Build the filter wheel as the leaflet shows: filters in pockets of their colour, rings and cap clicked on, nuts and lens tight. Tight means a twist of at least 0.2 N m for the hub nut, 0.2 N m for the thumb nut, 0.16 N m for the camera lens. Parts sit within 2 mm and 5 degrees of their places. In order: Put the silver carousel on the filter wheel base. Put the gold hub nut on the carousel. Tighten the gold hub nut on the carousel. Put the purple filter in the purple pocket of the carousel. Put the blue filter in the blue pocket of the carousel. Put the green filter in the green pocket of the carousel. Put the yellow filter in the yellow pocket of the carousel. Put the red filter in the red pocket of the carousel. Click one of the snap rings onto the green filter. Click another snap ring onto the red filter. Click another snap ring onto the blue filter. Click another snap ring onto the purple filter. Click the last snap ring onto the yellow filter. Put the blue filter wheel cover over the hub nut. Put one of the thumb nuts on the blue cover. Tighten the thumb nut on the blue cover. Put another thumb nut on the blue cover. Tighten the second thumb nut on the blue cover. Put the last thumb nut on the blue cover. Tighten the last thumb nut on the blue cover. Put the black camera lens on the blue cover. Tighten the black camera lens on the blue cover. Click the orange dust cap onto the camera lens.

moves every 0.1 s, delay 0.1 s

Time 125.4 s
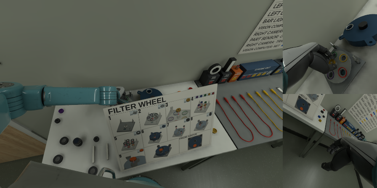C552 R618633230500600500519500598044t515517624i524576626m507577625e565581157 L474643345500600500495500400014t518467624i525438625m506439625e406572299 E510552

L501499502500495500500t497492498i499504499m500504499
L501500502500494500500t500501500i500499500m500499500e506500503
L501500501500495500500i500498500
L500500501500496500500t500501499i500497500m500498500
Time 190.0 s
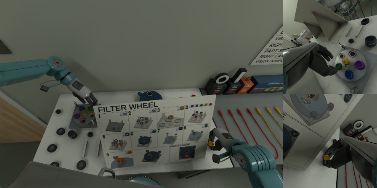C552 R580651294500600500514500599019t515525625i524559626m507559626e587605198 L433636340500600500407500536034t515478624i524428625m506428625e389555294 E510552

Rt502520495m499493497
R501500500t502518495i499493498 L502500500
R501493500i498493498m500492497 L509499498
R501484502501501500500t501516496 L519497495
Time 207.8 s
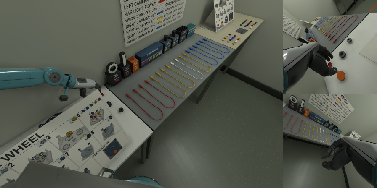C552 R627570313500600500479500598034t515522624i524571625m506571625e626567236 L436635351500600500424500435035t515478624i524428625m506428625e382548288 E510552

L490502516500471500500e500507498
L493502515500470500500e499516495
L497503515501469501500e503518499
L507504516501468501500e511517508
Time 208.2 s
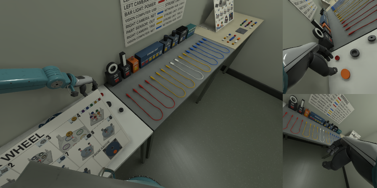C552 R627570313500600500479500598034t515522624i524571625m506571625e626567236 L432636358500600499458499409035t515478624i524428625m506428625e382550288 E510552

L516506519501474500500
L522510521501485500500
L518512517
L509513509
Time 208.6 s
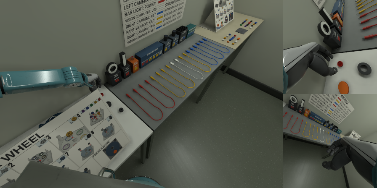C552 R627570313500600500479500598034t515522624i524571625m506571625e625567236 L439639366500600500487500401035t515478624i524428625m506428625e389557294 E510552

L502510502
L500505499
hold
hold
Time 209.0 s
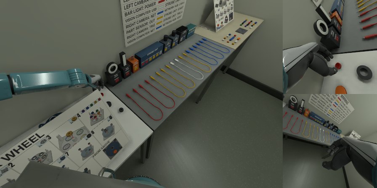C552 R627570313500600500479500598034t515522624i524571625m506571625e626567236 L440643367500600500487500401035t515478624i524428625m506428625e392560296 E510552

hold
L500500500
L500501500
L500504500
L500509500
L500513500
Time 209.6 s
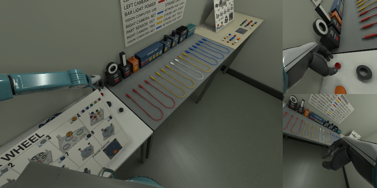C552 R627570313500600500479500598034t515522624i524571625m506571625e626567236 L440644367500600500487500401035t515478624i524428625m506428625e392560296 E510552

L500515500500499500500
L500515500
L500513500
L500509501
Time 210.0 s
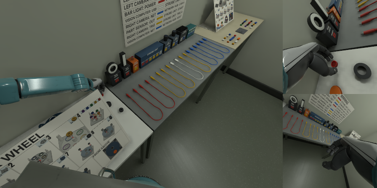C552 R627570313500600500479500598034t515522624i524571625m506571625e626567236 L440650367500600500488500401035t515478624i524428625m506428625e395564296 E510552

L500505500
L500502500
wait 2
Lt500496500i500504500m500505500
hold
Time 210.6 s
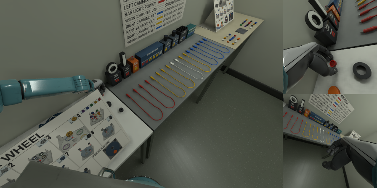C552 R627570313500600500479500598034t515522624i524571625m506571625e625567236 L440652367500600500488500401034t515478624i524429625m506429625e396565296 E510552

Li500504500m500505500
Lt500496500i500504500m500505500
Lt500496500i500504500m500505500
Lt500495500i500504500m500505500
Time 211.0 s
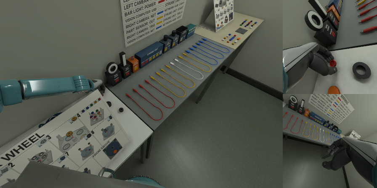C552 R627570313500600500479500598034t515522624i524571625m506571625e626567236 L440652367500600500488500401026t515476624i524434625m506435625e396565296 E510552

Lt500494500i500504500m500505500
Lt501494500i500504500m500505500
Lt501493500i500504501m500506500
Lt501498499i500505500m500500499
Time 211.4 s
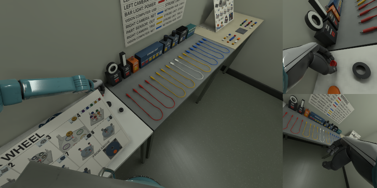C552 R627570313500600500479500598034t515522624i524571625m506571625e625567237 L440652367500600500488500401020t515474625i524438625m506440626e396565296 E510552

Lt501493498i499501499m500502498
Lt501487496i499503498m500505497
L500502500t502481495i498504498m499507497
Li499506498m499507497
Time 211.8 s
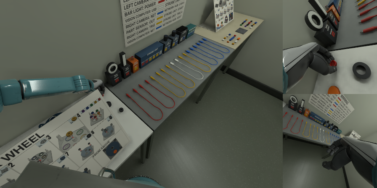C552 R627570313500600500479500598034t515522624i524571625m506571625e626567236 L440652367500600500488500401018t515473624i524439625m507440625e396565296 E510552

L500498501t501483496
L500491501i499507498
L499481498500503500500
L498473492500507500500e484480495
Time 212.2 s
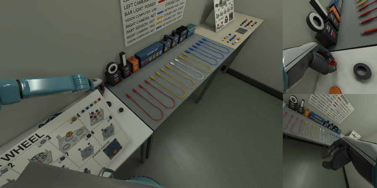C552 R627570313500600500479500598034t515522624i524571625m506571625e626567236 L440649367500600500487500401017t515471624i524438625m506440625e395564296 E510552

L496472483500514500500e478475490
L494474474500523500500
L492476468499529500500
L492477465499530500500
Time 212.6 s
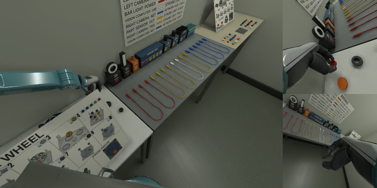C552 R627570313500600500479500598034t515522624i524571625m506571625e626567236 L438638359499600500462500407017t515471625i524438625m506440625e386555292 E510552

L493479468500528499500
L494482473500524499500
L495486480499519500500
L497491487499513500500t499485496
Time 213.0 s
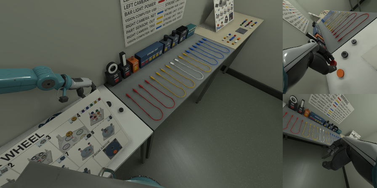C552 R627570313500600500479500598034t515522624i524571625m506571625e626567236 L435629346500600501431501428017t515471625i524438625m506440625e377546283 E510552

L499495493499507500500
hold
L500500499
hold
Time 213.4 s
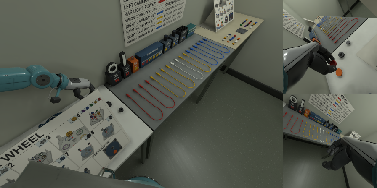C552 R627570313500600500479500598034t515522624i524571625m506571625e626567236 L434627343500600500424500435017t514471625i524438625m506440625e375544280 E510552

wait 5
B499501503
B498504512
B496508524
B494512537
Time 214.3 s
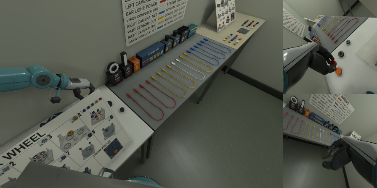C552 R627570313500600500479500598034t515522624i524571625m506571625e625567236 L434627343499600500424499435017t514471625i524438625m506440625e375544280 E510552

B492516548
B490519557
B488521564
B487523569
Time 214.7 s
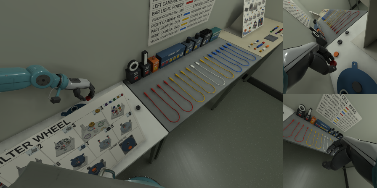C552 R627570313500600500479500598034t515522624i524571625m506571625e625567236 L434627343500600500424500434017t514471625i524438625m506440625e375544280 E510552

Li499508497m500507498 B487524573
B487523574
B487523572
B488522568
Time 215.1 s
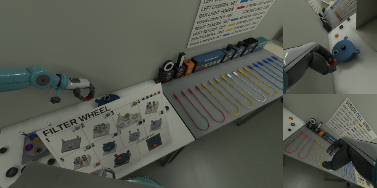C552 R627570313500600500479500598034t515522624i524571625m506571625e626567236 L434627343500600500424500434017t514471624i524439625m506440626e376544280 E510552

B489520563
L500500500 B490518555
B492515545
B494511535
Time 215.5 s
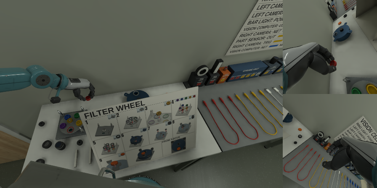C552 R627570313500600500479500598034t515522624i524571625m506571625e626567236 L434627343500600500424500435017t513471624i524439625m506440626e376544280 E510552

B496507523
B498503510
Lt502485496m500508497
hold
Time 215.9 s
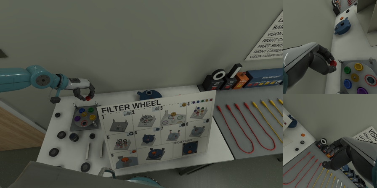C552 R627570313501600500479500598034t515522624i524571625m506571625e626567236 L434627343500600500424500435017t513471624i524439625m506440626e376544280 E510552

hold
hold
L499501499500506500500
L499501497500514500500
